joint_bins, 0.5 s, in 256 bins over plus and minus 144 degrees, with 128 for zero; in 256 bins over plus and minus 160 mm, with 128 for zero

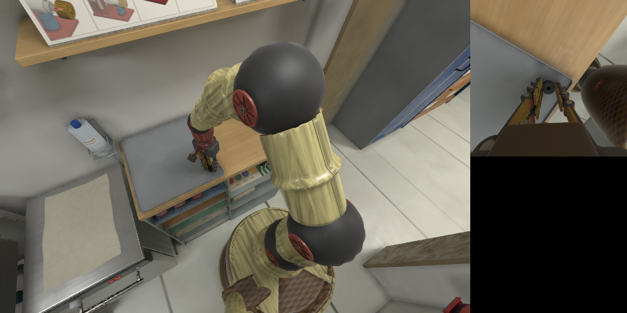R joints -8 -1 34 110 1 40 64, 449 67 35, -5 1 -100, -83 -56 4, 28. Torso joints 178. Base. Camera 37 161 775, 47 -24 -85, -46 -89 0

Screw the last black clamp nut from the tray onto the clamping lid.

129 127 127 128 128 130 127 0 128 128 128 128
